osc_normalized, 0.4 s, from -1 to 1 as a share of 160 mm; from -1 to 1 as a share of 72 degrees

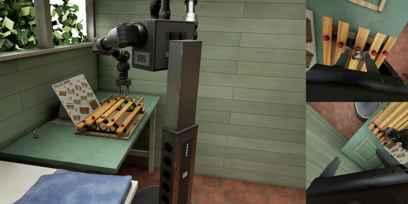R 429 -318 562, 0 0 -100, 0 100 0, 110. L 467 -40 134, 0 0 -100, -82 -57 0, 48. Base. Camera -946 1123 642, 66 -69 -30, -72 -69 3

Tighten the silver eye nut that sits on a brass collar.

[0.000, 0.000, 0.000, 0.000, 0.000, 0.000, -1.00, -0.004, 0.002, 0.001, -0.002, 0.001, 0.603, 0.13, 0.000, 0.000, 0.000]
